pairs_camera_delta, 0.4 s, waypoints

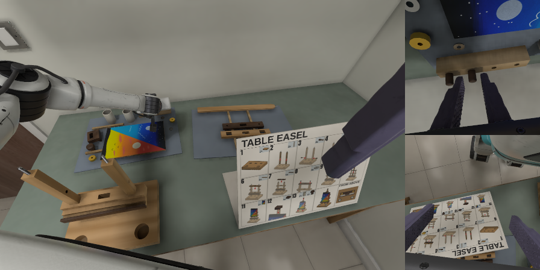R 200 36 155, 0 64 77, -99 -13 11, 128. L -217 -139 797, -17 -15 97, -98 17 -14, 28. Base. Head 10 50. Camera 1364, 0 -64 -77

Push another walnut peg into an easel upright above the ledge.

R: position x=+0 y=+0 z=+0 | L: position x=-2 y=-2 z=+11 rotation rx=+0.3 ry=+0.1 rz=+0.0
